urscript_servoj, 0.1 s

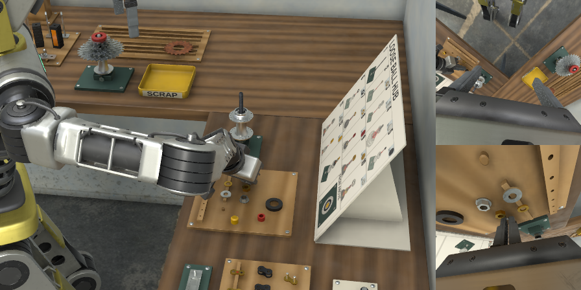R joints 93 47 -123 108 -126 29 -136, 493 -138 16, 46 37 -81, -63 77 0, 5. L joints 131 39 -94 114 128 -97 76, 319 121 324, 0 0 -100, 0 100 0, 110. Torso joints 433. Base. Camera 1 -1300 1046, 28 75 -60, 93 -36 -3
servoj([1.6246, 0.8184, -2.1444, 1.8840, -2.2044, 0.5134, -2.3680]) # right
rq_move(244) # right
servoj([2.2831, 0.6799, -1.6455, 1.9902, 2.2297, -1.6865, 1.3289]) # left
rq_move(0) # left
set_torso([0.433])
set_base([0.000, 0.000, 0.0000])

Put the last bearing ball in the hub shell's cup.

servoj([1.6817, 0.8027, -2.1555, 1.8974, -2.1348, 0.5440, -2.3654]) # right
rq_move(241) # right
servoj([2.2858, 0.6803, -1.6435, 1.9865, 2.2329, -1.6906, 1.3270]) # left
set_torso([0.431])
set_base([0.000, 0.000, 0.0003])
